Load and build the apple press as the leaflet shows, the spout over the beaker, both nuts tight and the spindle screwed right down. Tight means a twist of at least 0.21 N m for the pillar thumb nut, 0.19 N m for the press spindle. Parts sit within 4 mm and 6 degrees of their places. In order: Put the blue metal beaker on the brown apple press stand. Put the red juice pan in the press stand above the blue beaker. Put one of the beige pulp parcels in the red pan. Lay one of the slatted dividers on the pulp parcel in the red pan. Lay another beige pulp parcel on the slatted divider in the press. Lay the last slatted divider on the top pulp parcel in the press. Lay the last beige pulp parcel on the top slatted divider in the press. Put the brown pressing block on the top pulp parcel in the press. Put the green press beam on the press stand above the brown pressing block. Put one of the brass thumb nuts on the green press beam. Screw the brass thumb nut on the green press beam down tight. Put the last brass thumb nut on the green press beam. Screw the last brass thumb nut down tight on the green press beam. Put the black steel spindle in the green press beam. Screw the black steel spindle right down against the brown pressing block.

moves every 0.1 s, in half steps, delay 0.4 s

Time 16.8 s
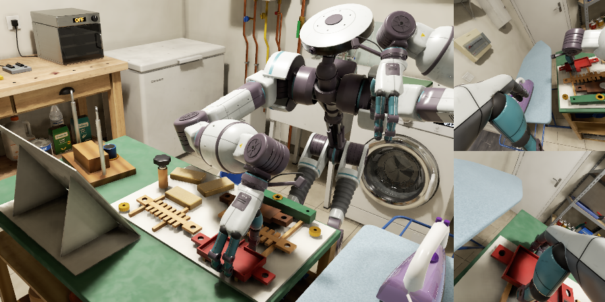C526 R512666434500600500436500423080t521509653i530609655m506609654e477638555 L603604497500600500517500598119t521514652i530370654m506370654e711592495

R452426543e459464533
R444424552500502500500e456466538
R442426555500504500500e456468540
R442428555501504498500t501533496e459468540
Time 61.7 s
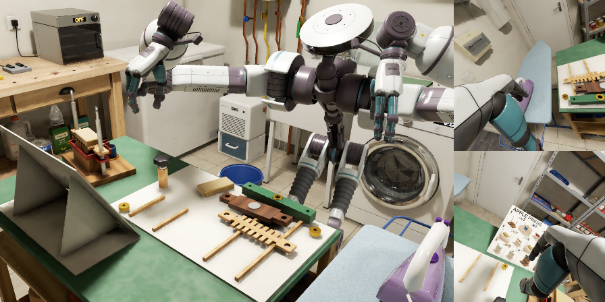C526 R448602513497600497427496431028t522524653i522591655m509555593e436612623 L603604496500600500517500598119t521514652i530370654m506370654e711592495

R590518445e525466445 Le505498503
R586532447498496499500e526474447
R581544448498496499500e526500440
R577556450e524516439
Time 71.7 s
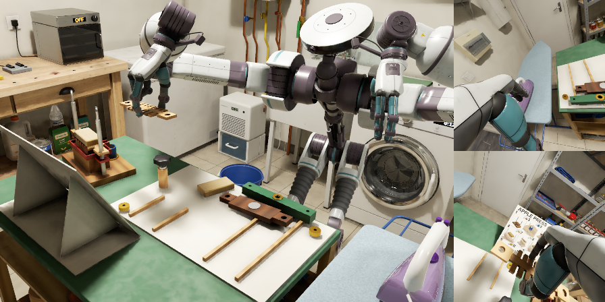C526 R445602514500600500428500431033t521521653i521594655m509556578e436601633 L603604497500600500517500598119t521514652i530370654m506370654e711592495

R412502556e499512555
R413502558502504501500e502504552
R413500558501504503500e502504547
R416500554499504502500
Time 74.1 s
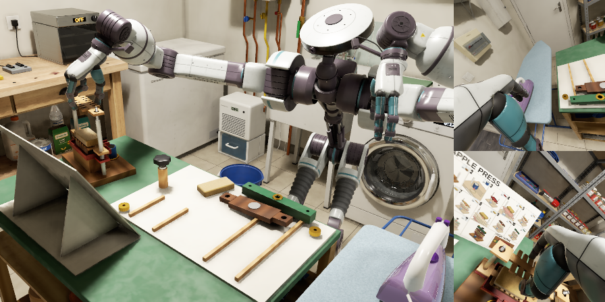C526 R391615550492599509423500436033t521521653i521594655m509556578e436610664 L603604497500600500517500598119t521514652i530370654m506370654e711592495

R501554503
R501560503
R500556500
R500546500
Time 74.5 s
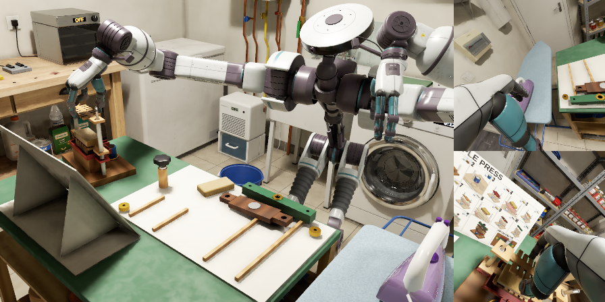C526 R391622550492599509423500436033t521521653i521594655m509556578e437612666 L603604497500600500517500598119t521514652i530370654m506370654e711592495

R499532502
R499520502
R499512502
R500506500
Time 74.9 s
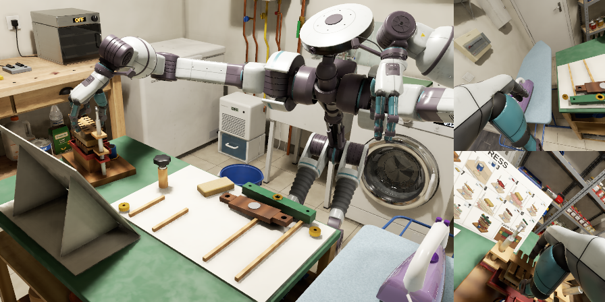C526 R391634550492599509423500436033t521521653i521594655m509556578e437615670 L603604497500600500517500598119t521514652i530370654m506370654e711592495

hold
R498502499
hold
Rt501514498i502486498
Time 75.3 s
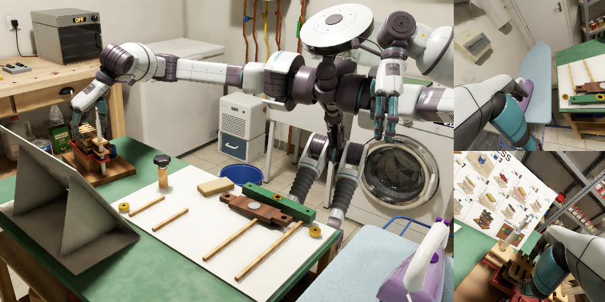C526 R391639550492599508423500436033t522521653i521594655m509556578e437617672 L603604497500600500517500598119t521514652i530370654m506370654e711592495

R500502500t500505500i500495500
Rt500499500i500501500
hold
R500498500t500499500i500501500e501494503
R500476500e499488497
R505456503500498500500t500497500i500503500
R523458516500494500500t500494500i500506500m500499504
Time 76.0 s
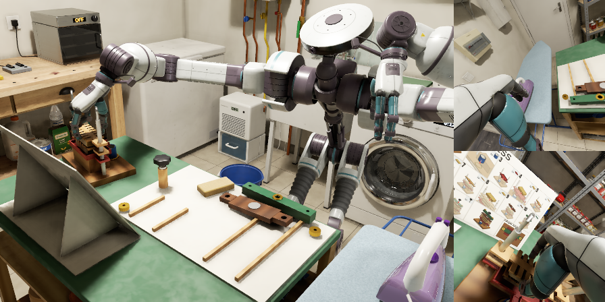C526 R391640550492599508423499436035t522520653i521595655m509556578e437617671 L603604497500600500517500598119t521514652i530370654m506370654e711592495

R542470531500488500500t500499500i500501500m500498508
R558482546498478499500t500498500i500502500m500498509
R570492557497470498500m500500509
R580498563498468496500
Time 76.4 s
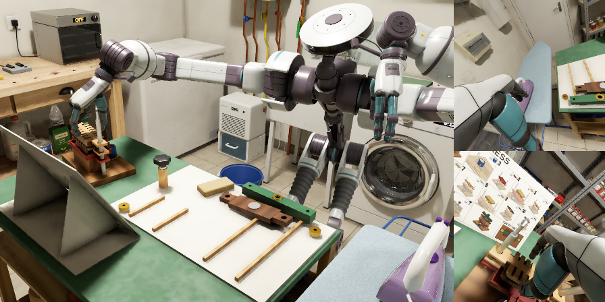C526 R392634551492599508424500435039t522518653i521598655m509556579e438615672 L603604497500600500517500598119t521514652i530370654m506370654e711592495

R586498565498468496500m500501504
R588502559498466496500
R585506552499466494500
R585512531499466494500
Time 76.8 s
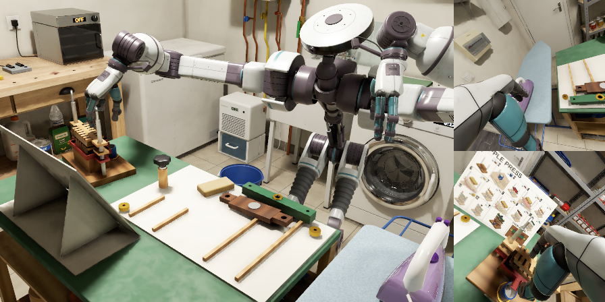C526 R403631559491599506434498425041t522515653i521600655m509554589e441615683 L603604497500600500517500598119t521514652i530370654m506370654e711592495

R585518506499464494500
R579528471499464494500
R573534445500466493500
R569538429502468494500
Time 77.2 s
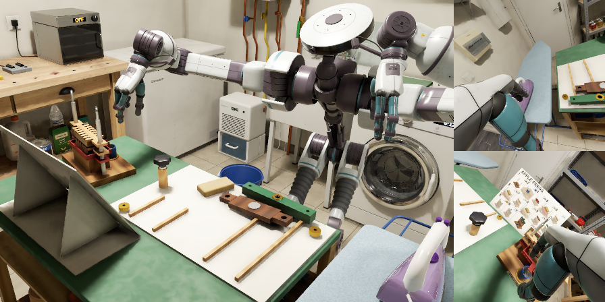C526 R422631571490600502455498411042t522515653i521601655m509555592e449616701 L603604497500600500517500598119t521514652i530370654m506370654e711592495

R568536423501468496500
R569534426498468496500
R572530432498470496500e476500438 Le502500501
R576530437498470496500e477498437
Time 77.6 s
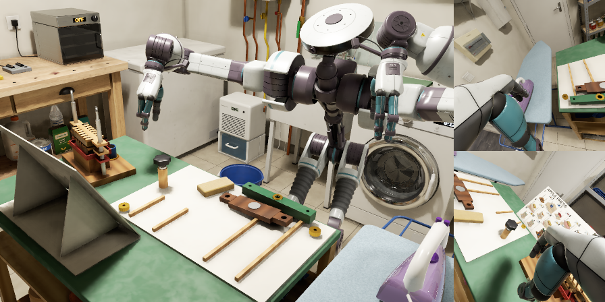C526 R440636567493600500479498402042t522515653i521601655m509555592e449616701 L603604497500600500517500598119t521514652i530370654m506370654e711592495

R580528438498468496500e478498432
R580532438501466496500
R579528440499468497500
R579526440499470497500
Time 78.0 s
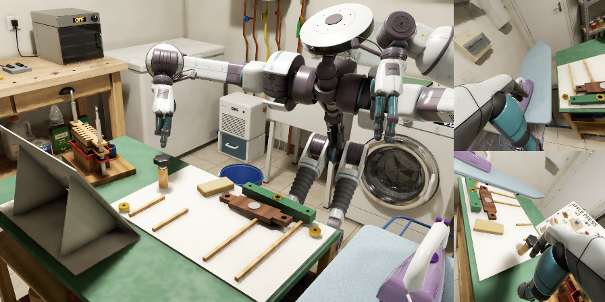C526 R455644551495600499502499400042t522515653i521601655m509555592e442617687 L603604497500600500517500598119t521514652i530370654m506370654e711592495

R579524440498468496500
R573522445499468494500
R564520454501470496500e493506428
R552520462499478497500
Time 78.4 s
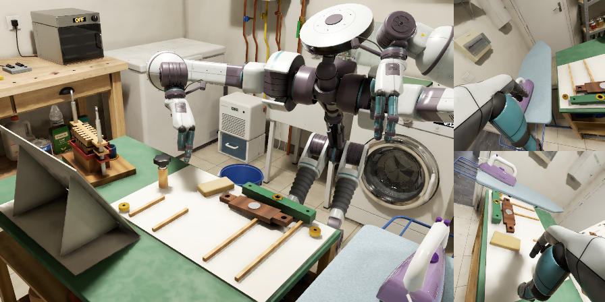C526 R472650537498600498527499404042t522515653i521601655m509555592e437617671 L603604497500600500517500598119t521514652i530370654m506370654e711592495

R542522470498486499500
R526530483
R513530492
R504520498
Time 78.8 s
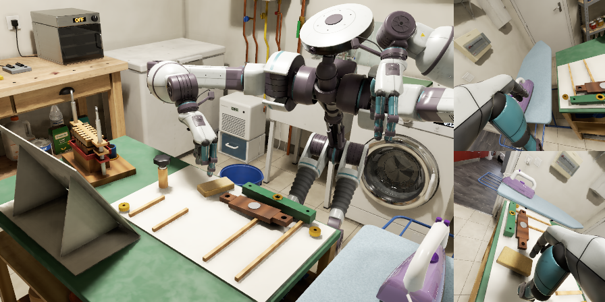C526 R488655525501600498548498412042t522515653i521601655m509555592e435619653 L603604496500600500517500598119t521514652i530370654m506370654e711592495

hold
hold
hold
R498514499
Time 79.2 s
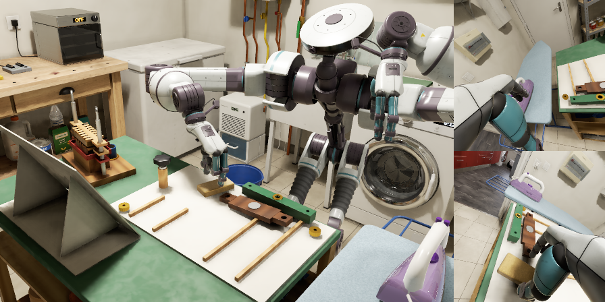C526 R494661521501600498554497416042t522515653i521601655m509555592e434622646 L603604496500600500517500598119t521514652i530370654m506370654e711592495

R498528499
R498530499
R499522497t500502500i500498500
R501512498t500505500i500495500
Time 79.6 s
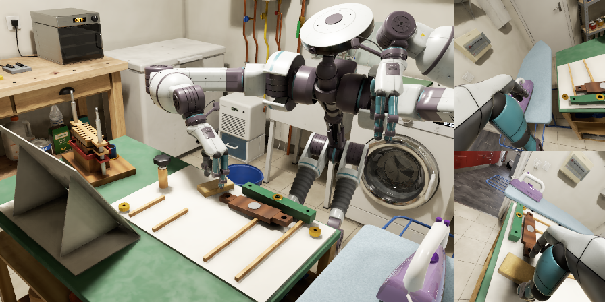C526 R494662520501600497554497416042t522515653i521601655m509555592e434622646 L603604497500600500517500598119t521514652i530370654m506370654e711592495

R500506500t500509500i501492500
R500504500t500510500i500495500
R500502500t500504500i501494500
hold
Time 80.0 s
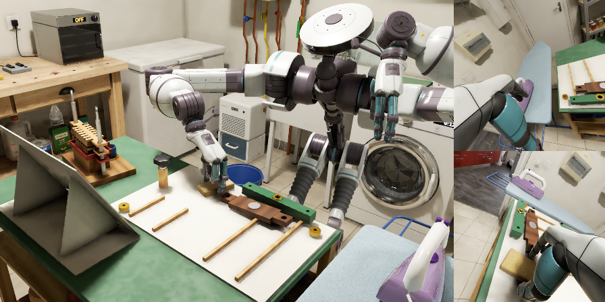C526 R494667520501600497553497416042t522515653i521600655m509555592e434624646 L603604497500600500517500598119t521514652i530370654m506370654e711592495

Rt501510498i502487498m500500497
Rt501519496i502479495m500499496
Rt502522496i503477495m500500496
R500496500t502523495i503477495m500500496
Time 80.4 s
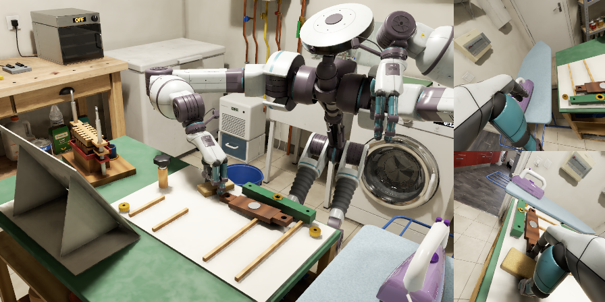C526 R494668520501600497553497416032t521522654i522594655m509555592e434624646 L603604497500600500517500598119t521514652i530370654m506370654e711592495

R500480500m500500496e501486496
R500460500m500500496
R500440500m500500496
R498428499
R490412501t501522496m500500496
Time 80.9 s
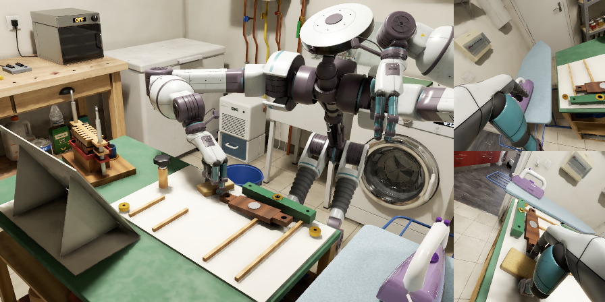C526 R494668520501600497554497416030t522523653i522591654m509555587e434624646 L603604497500600500517500598119t521514652i530370654m506370654e711592495

R481402504e501464496
R468402512e501462506
R456410519502502501500t502521496i503479496m500501498e501470513
R446430519503514499500e501480524
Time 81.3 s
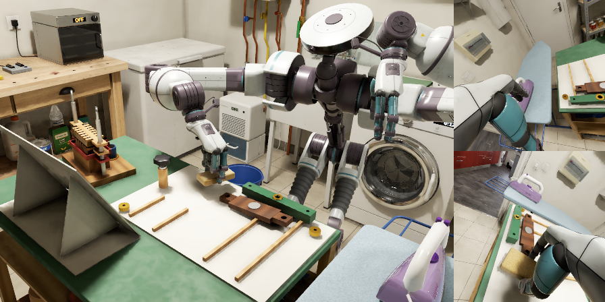C526 R493654520501600497554497416029t522523653i522591654m509555582e434619645 L603604497500600500517500598119t521514652i530370654m506370654e711592495

R439450519501526498500e502484533
R431466524500534500500t502520496i503480496e503488545
R422474527500536500500
R412484535500536500500t501519497i502481496
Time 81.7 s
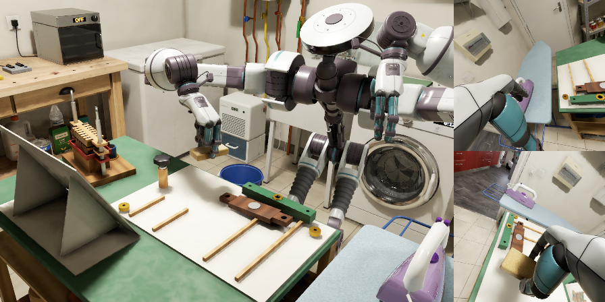C526 R487636522501600497553497415030t521523653i522591654m509555579e434614647 L603604497500600500517500598119t521514652i530370654m506370654e711592495

R404492539501536503500
R403496541501536503500
R405498542500536500500e508500560
R408500544500536500500e512500558
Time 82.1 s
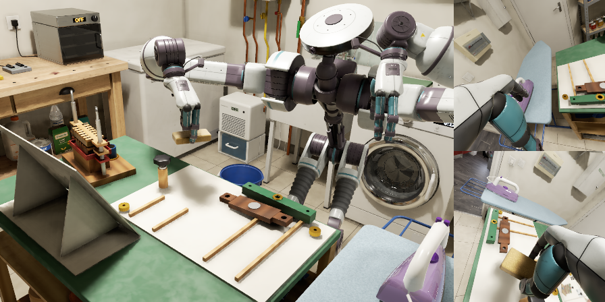C526 R472627527501600497532497405030t522523653i522591655m509556578e435611656 L603604497500600500517500598119t521514652i530370654m506370654e711592495

R413498548501536503500i503482497e512502554
R417500555501534503500
R417498563502530501500
R418500573502530501500t502517497
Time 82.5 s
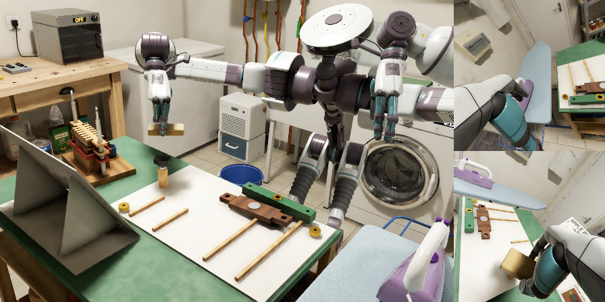C526 R451626537501600497505497400030t521523653i522591655m509556578e437612670 L603604497500600500517500598119t521514652i530370654m506370654e711592495

R421500575499534502500
R425500565499536502500
R426502549502536501500t501516497i501483497
R422506527502536501500
